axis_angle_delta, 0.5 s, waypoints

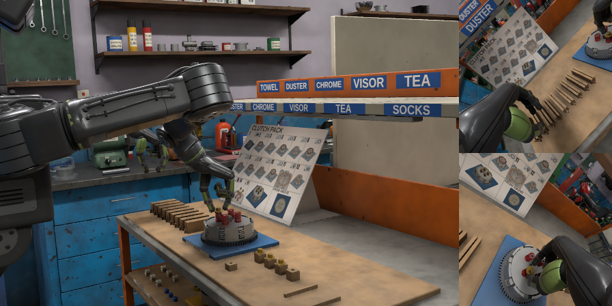R 501 -31 109, 0 -1 -100, 98 -19 0, 9, tips 15 30 125, 15 64 125, 7 43 71, -10 41 63, -22 40 57. L 448 283 172, -2 -1 -100, -97 25 2, 21, tips 15 -29 125, 24 -65 126, 6 -64 125, -10 -41 66, -21 -39 59. Base. Camera -30 -1052 398, 48 87 -14, 87 -49 -5

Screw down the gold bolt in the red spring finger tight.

right position: 0.1 0.1 0.0; rotation: 0.00 0.01 1.00 51.1; gripper: 0.8; thumb: 0.0 0.0 0.0; index: 0.0 0.0 0.0; middle: -0.1 0.0 0.3; ring: 0.0 0.0 0.2; little: 0.0 0.0 0.2
left position: 0.0 0.0 0.0; thumb: 0.0 0.0 0.0; index: 0.0 0.1 0.0; middle: 0.0 0.0 0.0; ring: 0.0 0.0 0.0; little: 0.0 0.0 0.0
base: 0.0 0.0 0.0
